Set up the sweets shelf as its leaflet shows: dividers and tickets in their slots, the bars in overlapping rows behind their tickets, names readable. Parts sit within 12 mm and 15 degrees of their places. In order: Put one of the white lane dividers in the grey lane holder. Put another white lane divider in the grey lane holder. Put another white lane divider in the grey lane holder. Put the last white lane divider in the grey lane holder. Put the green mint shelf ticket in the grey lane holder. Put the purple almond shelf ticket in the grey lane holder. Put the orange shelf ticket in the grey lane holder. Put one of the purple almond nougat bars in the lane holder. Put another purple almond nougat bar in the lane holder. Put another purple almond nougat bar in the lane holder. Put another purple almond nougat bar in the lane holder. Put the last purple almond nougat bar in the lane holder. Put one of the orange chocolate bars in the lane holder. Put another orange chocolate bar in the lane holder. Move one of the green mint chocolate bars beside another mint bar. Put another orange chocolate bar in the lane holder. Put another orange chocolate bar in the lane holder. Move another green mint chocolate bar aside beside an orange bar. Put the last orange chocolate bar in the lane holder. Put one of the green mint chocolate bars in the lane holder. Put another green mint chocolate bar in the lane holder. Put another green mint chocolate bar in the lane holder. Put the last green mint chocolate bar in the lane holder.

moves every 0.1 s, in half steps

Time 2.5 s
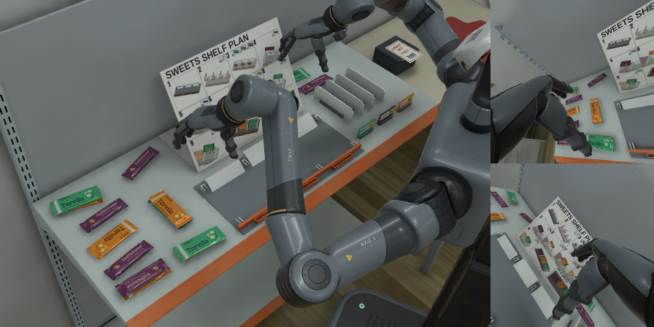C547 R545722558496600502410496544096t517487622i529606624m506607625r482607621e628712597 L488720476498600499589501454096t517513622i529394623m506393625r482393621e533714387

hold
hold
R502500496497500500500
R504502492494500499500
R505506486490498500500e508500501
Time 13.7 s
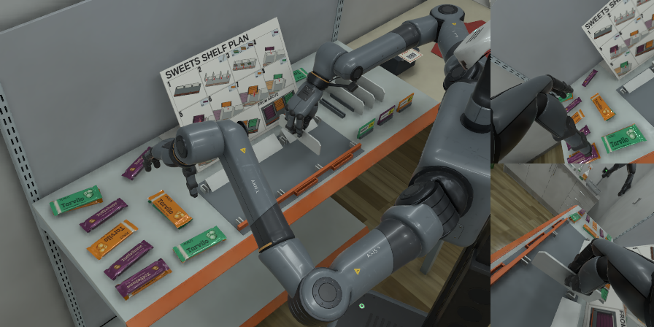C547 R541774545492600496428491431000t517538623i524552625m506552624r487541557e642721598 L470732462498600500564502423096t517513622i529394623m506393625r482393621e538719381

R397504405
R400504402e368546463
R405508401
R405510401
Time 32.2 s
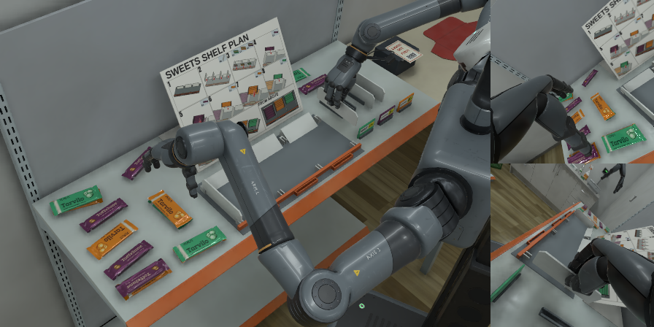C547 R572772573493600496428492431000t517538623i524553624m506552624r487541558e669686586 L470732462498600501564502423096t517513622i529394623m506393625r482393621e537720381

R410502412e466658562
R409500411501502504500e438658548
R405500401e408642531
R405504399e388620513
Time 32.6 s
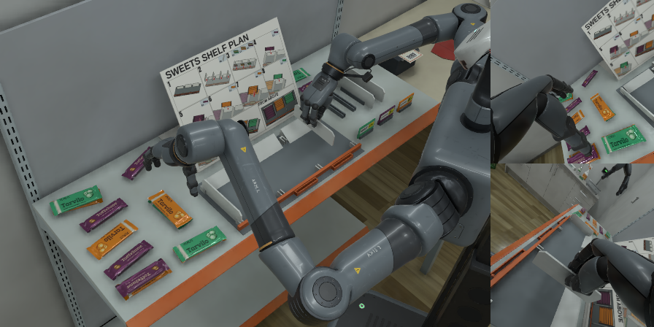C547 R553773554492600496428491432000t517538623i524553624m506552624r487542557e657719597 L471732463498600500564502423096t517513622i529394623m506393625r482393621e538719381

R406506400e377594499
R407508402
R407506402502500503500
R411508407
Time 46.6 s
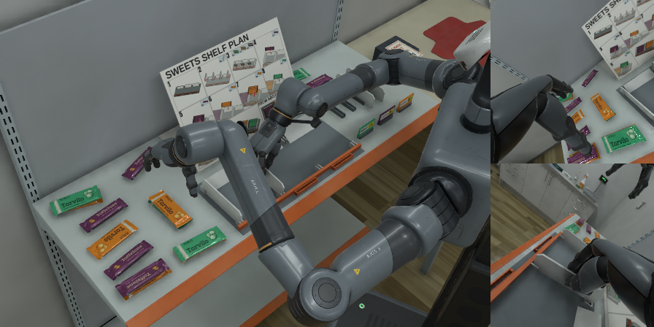C547 R518782517492599486430484431000t517538623i524553624m506552624r486543556e614746585 L470732463498600501564502423096t517513622i529394623m506393625r482393621e537720381

R500478500
R502492499
hold
hold
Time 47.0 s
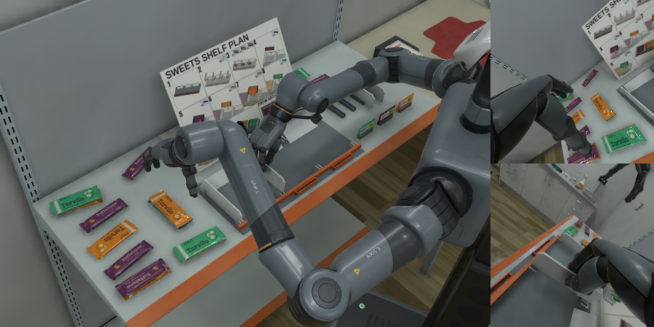C547 R519779517492599486430484431000t517538623i524553624m506553624r486543556e614745586 L470732462498600501564502423096t517513622i529394623m506393625r482393621e537720381

hold
R500500503502500499500
R499502506504502499500
R501506504
R502510503
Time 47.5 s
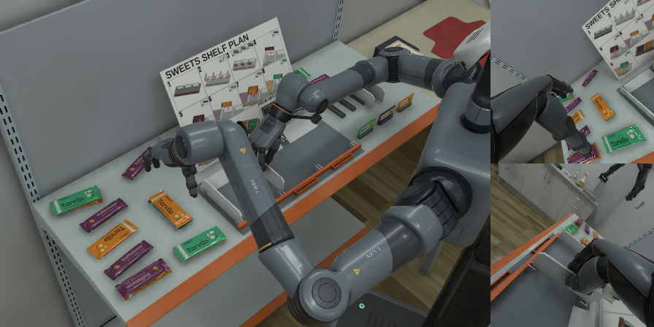C547 R518779518492599488429485431000t517538623i524553624m506553624r486543556e613745586 L470732462498600501564502423096t517513622i529394623m506393625r482393621e537720381

R503510500
R504508495
R502508493
R500510497499500498500
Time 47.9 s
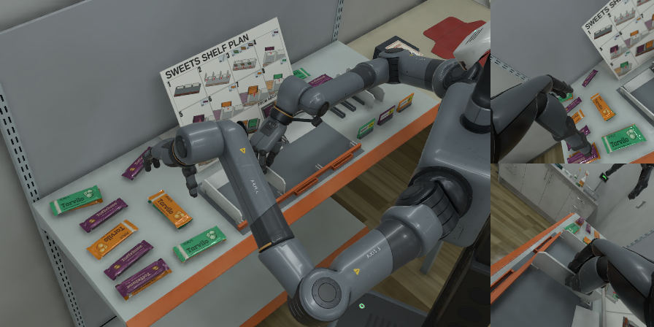C547 R519781517492599488429486431000t517538623i524553624m506553624r486543556e614746585 L470732463498600500564502423096t517513622i529394623m506393625r482393621e537720381

R501512502496500498500
R501512502496500498500
R500514500498500497500
R502512499498498497500
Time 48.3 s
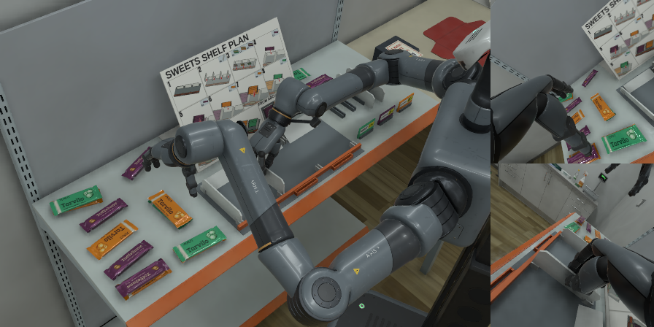C547 R519783518493599485429485432000t517538623i524553624m506553624r486543556e614747585 L470732463498600500564502423096t517513622i529394623m506393625r482393621e537720381

R502498499501500502500
R503498498503500500500
hold
R502502499500500500500
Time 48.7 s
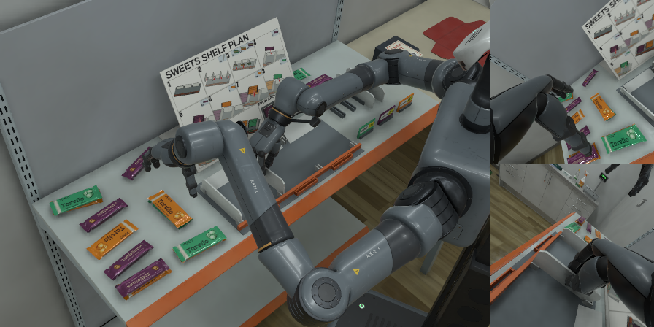C547 R519783518494599485429485431000t517538623i524553624m506553624r486543556e614747585 L470732463498600500564502423096t517513622i529394623m506393625r482393621e537720381

hold
hold
hold
R503504498503500500500
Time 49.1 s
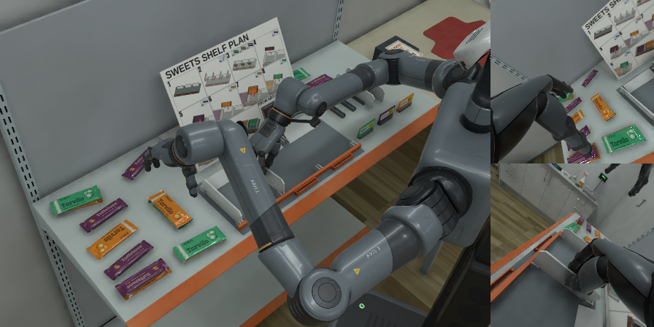C547 R519783518493599485429485432000t517538623i524553624m506553624r486543556e614747585 L470732463498600500564502423096t517513622i529394623m506393625r482393621e537720381

R502508499504500502500
R502510499504498502500
R502514499504498502500
hold
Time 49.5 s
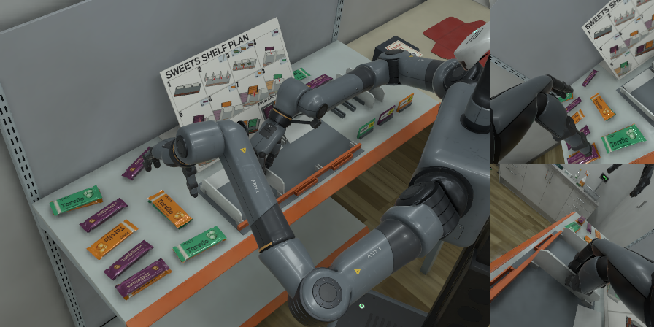C547 R519783518491599488429485431000t517538623i524553624m506553624r486543556e614747585 L471732462498600501564502423096t517513622i529394623m506393625r482393621e537720381

R500500500499500498500
R498488501
hold
hold
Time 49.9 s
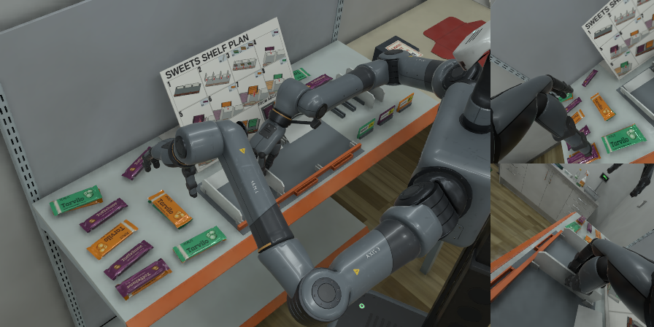C547 R519784517492599487429485431000t517538623i524553624m506552624r486543556e614747585 L470732462498600500564502423096t517513622i529394623m506393625r482393621e537720381

hold
hold
R500490500499500498500
R503478500
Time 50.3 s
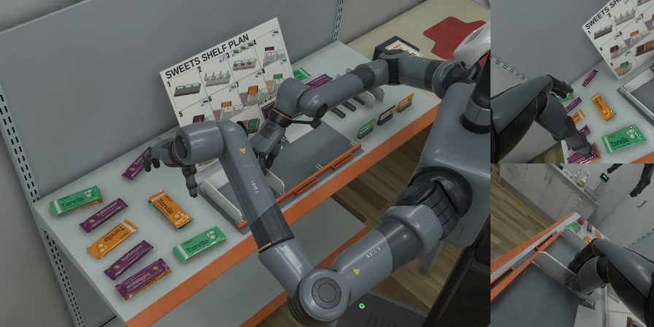C547 R519783517492599487429485431000t517538623i524553624m506552624r486543556e614746585 L470732462498600501564502423096t517513622i529394623m506393625r482393621e537720381

R502474499
R500478500
R500488500
R500496500
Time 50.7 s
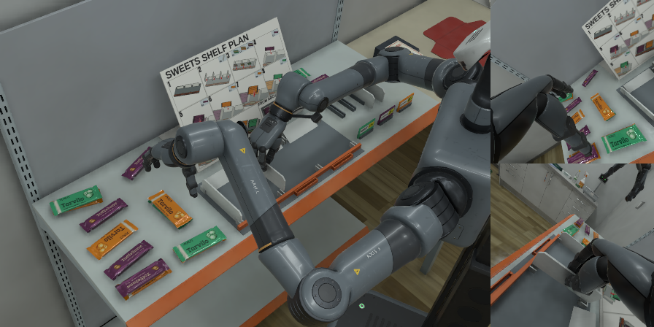C547 R519779517493599486429485431000t517538623i524553624m506553624r486543556e613745586 L470732462498600501564502423096t517513622i529394623m506393625r482393621e537720381

hold
hold
R500500497504500502500
R500502497508500504500
R500506497506500505500
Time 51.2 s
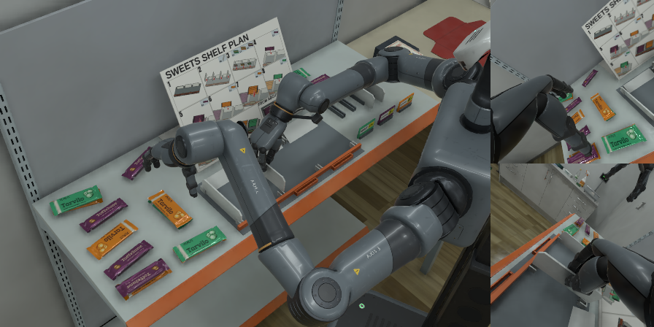C547 R519779517492599488429486431000t517538623i524553624m506553624r486543556e613745585 L470732463498600500564502423096t517513622i529394623m506393625r482393621e537720381

R502510499
R503510500
R504506499
R503506498
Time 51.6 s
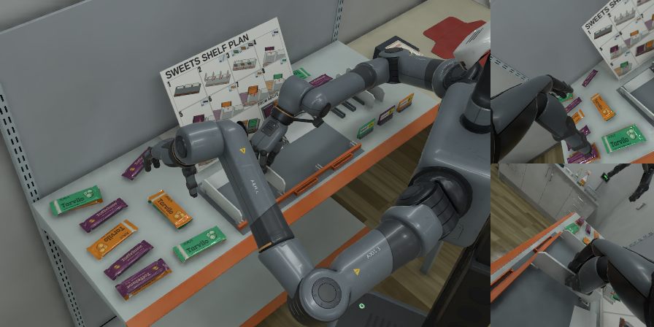C547 R519780517490599490430486430000t517538623i524553624m506553624r486543556e614746585 L470732463498600500564502423096t517513622i529394623m506393625r482393621e537720381

R502508499499502498500
R500510500498500497500
R500512500498500497500
R500512500498500497500
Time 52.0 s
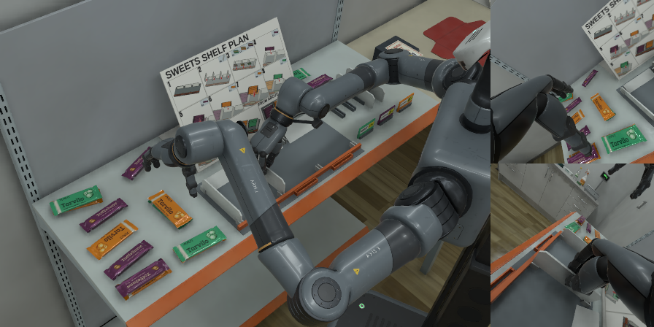C547 R519782517491599489429486431000t516538623i524553624m506553624r486543556e614746585 L470732463498600500564502423096t517513622i529394623m506393625r482393621e537720381

R500512500498500497500
R500512500496500498500
hold
hold
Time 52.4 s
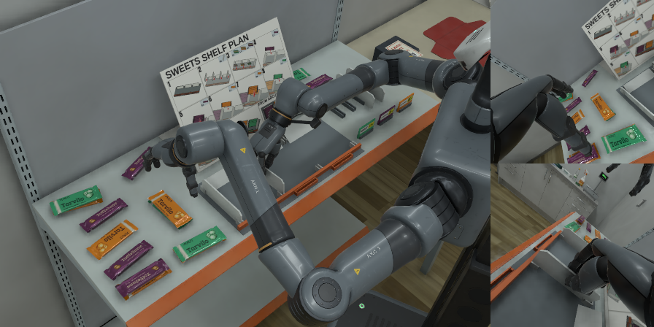C547 R519783517493599487429485432000t516538623i524553624m506553624r486543556e614747585 L470732463498600501564502423096t517513622i529394623m506393625r482393621e537720381

R502510499
hold
hold
hold
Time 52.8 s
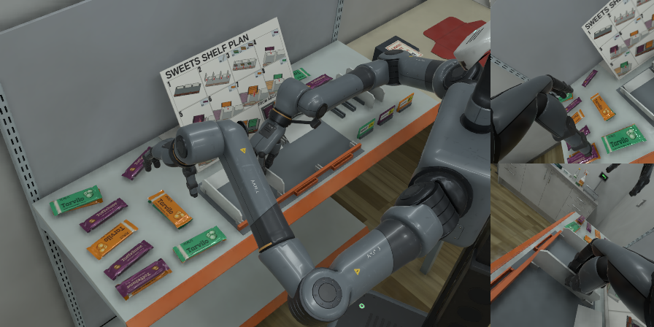C547 R519783517492599487429485432000t516538623i524553624m506553624r486543556e614747585 L470732463498600500564502423096t517513622i529394623m506393625r482393621e537720381

hold
hold
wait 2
R503498500
R503486500
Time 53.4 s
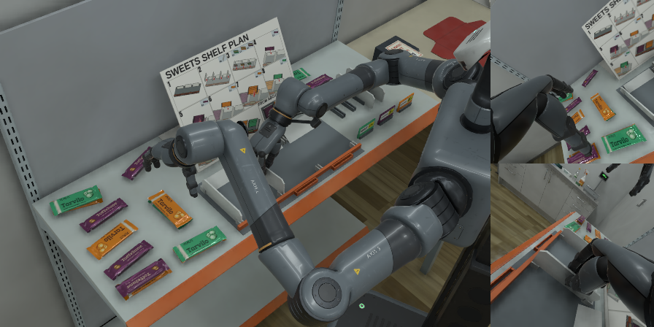C547 R519783518493599487429486431000t517538623i524553624m506553624r486543556e614747585 L470732463498600500564502423096t517513622i529394623m506393625r482393621e537720381

R502476499
R500472500
R500480500
hold
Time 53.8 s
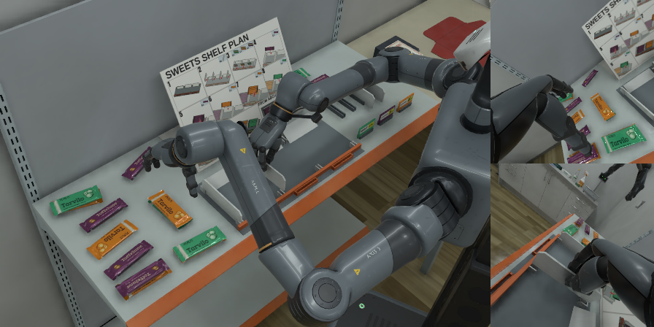C547 R519778517493599487429486431000t517538623i524553624m506553624r486543556e613745586 L470732462498600501564502423096t517513622i529394623m506393625r482393621e538720381

hold
hold
R500500500504500502500
R499500498510502507500
R500504497512502509500
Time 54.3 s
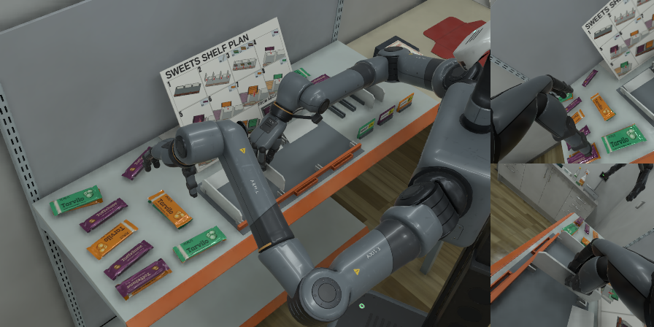C547 R519778518491599491429487431000t517538623i524553624m506553624r486543556e613745586 L470732463498600500564502423096t517513622i529394623m506393625r482393621e537720381

R500506497506502505500
R502510499
R502512499
R502510499
